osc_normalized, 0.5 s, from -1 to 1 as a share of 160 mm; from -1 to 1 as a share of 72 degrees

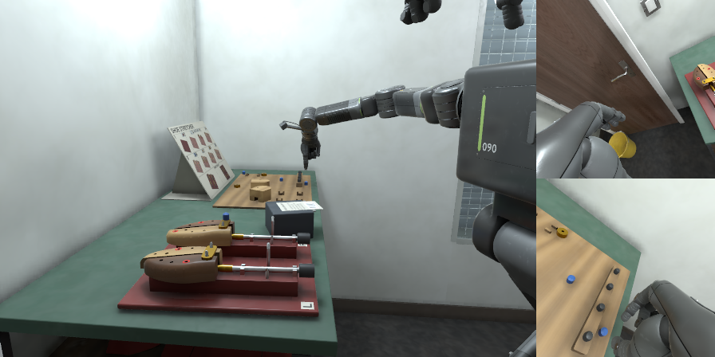R 226 -844 95, 0 1 -100, -33 -94 -1, 12, tips 15 28 124, 15 66 126, 6 43 74, -10 40 66, -21 39 59. L 356 223 445, 0 0 -100, -100 -10 0, 96, tips 15 12 123, 21 -106 124, 4 -106 125, -13 -107 122, -28 -104 102. Base. Camera 604 560 361, -15 -96 -22, -99 15 0

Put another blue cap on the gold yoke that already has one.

[-0.026, -0.054, -0.139, 0.000, -0.001, -0.020, 0.74, 0.000, 0.000, 0.000, 0.000, 0.000, 0.000, 0.000, 0.000, 0.000, 0.000, 0.000, 0.000, 0.000, 0.000, 0.000, 0.000, 0.000, 0.000, 0.000, 0.000, 0.000, -1.00, 0.000, 0.000, 0.000, 0.000, 0.000, 0.000, 0.000, 0.000, 0.000, 0.000, 0.000, 0.000, 0.000, 0.000, 0.000, 0.000, 0.000, 0.000]
